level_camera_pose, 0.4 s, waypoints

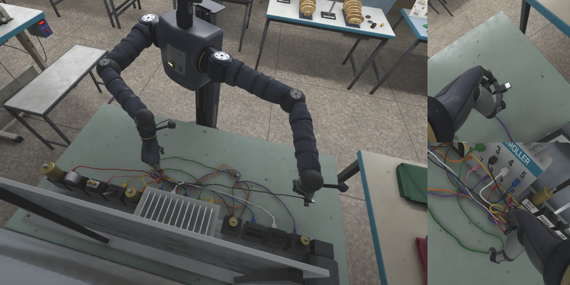R -187 798 443, 14 97 18, 1 18 -98, 43, tips 16 7 118, 15 86 119, 6 43 74, -10 41 66, -22 40 59. L 422 809 281, 12 90 -43, -32 -37 -87, 5, tips 18 -33 106, 18 -60 108, 7 -46 62, -10 -43 55, -22 -42 50. Base. Camera 862, 4 82 57, 100 -5 0
R453700361514597518501518402043t500500500i500500500m500500500r500500500l500500500 L605702320512590457468463413005t500500500i500500500m500500500r500500500l500500500 B500500500

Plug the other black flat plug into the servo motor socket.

R455700360514598518502517402043i501499500 L606702320512590457468463413000t500495497i501507496
